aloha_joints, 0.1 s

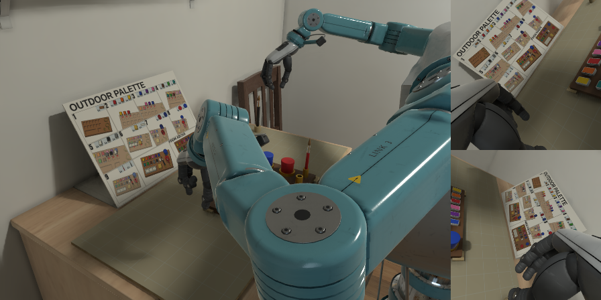R joints 88 59 -71 95 94 -65 -13, 545 -269 238, -1 0 -100, 69 72 -1, 21, tips 15 28 124, 24 64 125, 7 65 126. L joints 53 75 -52 127 60 -60 32, 450 291 157, 0 0 -100, -94 34 0, 28, tips 15 -17 124, 15 -77 125, 6 -44 74. Torso joints 305. Base. Camera 88 742 554, 49 -75 -45, -84 -55 0
[0.931, 1.317, -0.911, 2.212, 1.044, -1.039, 0.567, 0.29, 0.015, -0.017, 0.124, 0.015, -0.077, 0.125, 0.006, -0.044, 0.074, 1.528, 1.031, -1.240, 1.652, 1.636, -1.135, -0.221, 0.22, 0.015, 0.028, 0.124, 0.024, 0.064, 0.125, 0.007, 0.065, 0.126, 0.305, 0.000, 0.000, 0.000]

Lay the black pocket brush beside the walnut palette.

[0.931, 1.318, -0.911, 2.213, 1.046, -1.039, 0.567, 0.29, 0.015, -0.017, 0.124, 0.015, -0.076, 0.125, 0.006, -0.044, 0.073, 1.527, 0.982, -1.237, 1.476, 1.587, -1.118, -0.220, 0.22, 0.015, 0.027, 0.124, 0.024, 0.064, 0.125, 0.007, 0.064, 0.126, 0.305, 0.000, 0.000, 0.000]
